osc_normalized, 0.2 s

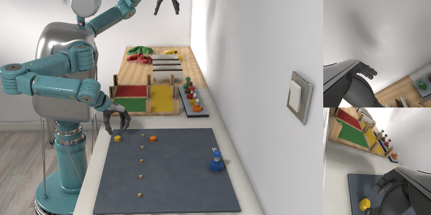R 210 -487 60, 3 2 -100, 87 49 3, 41, tips 15 19 124, 22 75 125, 4 75 125. L 563 81 412, 0 0 -100, -100 0 0, 96, tips 15 12 123, 21 -106 124, 4 -106 125. Base. Camera 103 -1614 652, 23 88 -41, 97 -25 0

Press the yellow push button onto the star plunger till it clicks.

[0.004, 0.000, -0.055, 0.000, 0.000, 0.000, 0.13, 0.000, 0.000, 0.000, 0.000, 0.000, 0.000, 0.000, 0.000, 0.000, 0.000, 0.000, 0.000, 0.000, 0.000, 0.000, -1.00, 0.000, 0.000, 0.000, 0.000, 0.000, 0.000, 0.000, 0.000, 0.000, 0.000, 0.000, 0.000]
